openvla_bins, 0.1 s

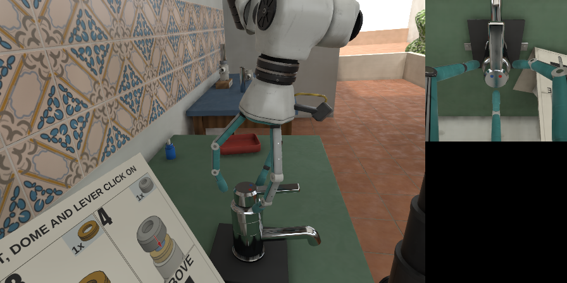R 61 91 484, -14 89 43, -67 23 -71, 67, tips 0 -40 200, 35 20 200, -35 20 200. Base. Camera 426, -8 -92 -39

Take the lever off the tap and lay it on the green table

128 128 128 128 128 128 87 128 133 128 124 126 128 132 126 128 128 128 128
